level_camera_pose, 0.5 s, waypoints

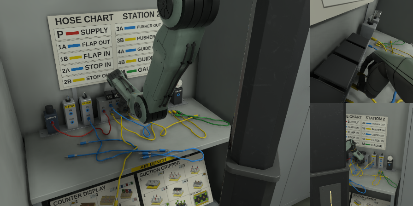R -146 694 1222, -33 93 14, 88 24 42, 0, tips 21 44 128, 27 69 130, 8 54 76, -13 52 67. Base. Camera 733, 0 46 89, 100 0 0
R463674556467593514588524542000t500500500i500500500m500500500r500500500 B500500500

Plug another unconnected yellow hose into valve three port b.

R460673559467593515587524542000t505523485i503477483m500501499r500501499
